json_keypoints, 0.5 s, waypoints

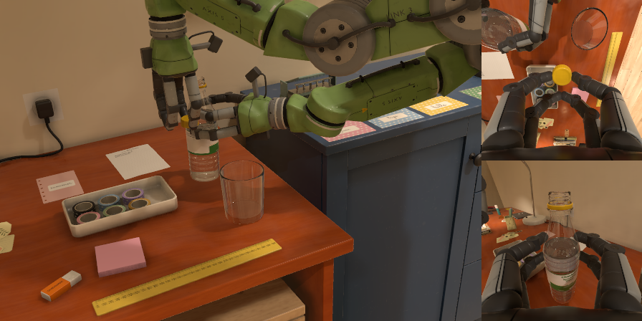R 637 -23 141, 99 0 -11, 0 -100 0, 38, tips 19 -28 145, 18 27 145, -18 33 146, -18 -35 145. L 618 111 187, 0 -1 -100, -70 72 -1, 24, tips 18 20 146, 18 -20 145, -18 -5 145, -18 4 145. Camera 200 905 546, 32 -84 -44, -94 -33 -6
{"right": {"points": [517.7, -22.8, 154.7, 637.0, 6.1, 141.4, 636.9, -52.3, 141.5], "thumb": [18.9, -27.9, 145.4], "index": [18.4, 26.5, 145.4], "middle": [-18.4, 33.3, 145.9], "ring": [-18.4, -34.9, 145.5]}, "left": {"points": [617.4, 111.8, 307.2, 602.6, 126.8, 187.1, 633.2, 95.2, 187.4], "thumb": [18.4, 19.9, 145.5], "index": [18.4, -20.0, 145.2], "middle": [-18.4, -4.7, 144.8], "ring": [-18.4, 4.5, 144.9]}}

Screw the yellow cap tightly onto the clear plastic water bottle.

{"right": {"points": [517.0, -22.1, 145.5, 636.4, -0.6, 132.5, 636.3, -44.1, 132.5], "thumb": [18.4, 1.9, 132.7], "index": [18.4, -15.9, 123.5], "middle": [-18.4, -10.9, 126.7], "ring": [-18.4, 9.3, 127.2]}, "left": {"points": [626.6, 42.2, 365.5, 611.4, 42.6, 245.6, 640.7, 41.6, 245.5], "thumb": [18.4, -10.1, 129.9], "index": [18.4, 21.1, 120.9], "middle": [-18.4, 33.3, 115.8], "ring": [-18.4, -33.8, 114.6]}}
